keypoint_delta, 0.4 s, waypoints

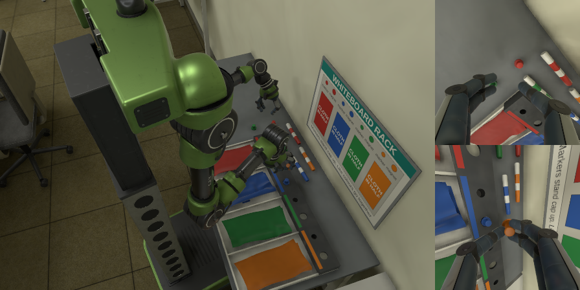R 222 1088 737, 56 81 21, 76 -59 26, 3, tips 0 -11 145, 12 11 146, -12 7 146. L 178 1126 1091, 0 100 0, 82 0 -57, 36, tips 0 27 145, 12 -26 147, -12 -26 147. Base. Camera 1227, -4 78 62, 100 6 0

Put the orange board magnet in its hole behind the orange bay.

R561504344477508514462516527t500507497i500490496m500495498 L500500500t500501500i500500500m500500500 B500500500
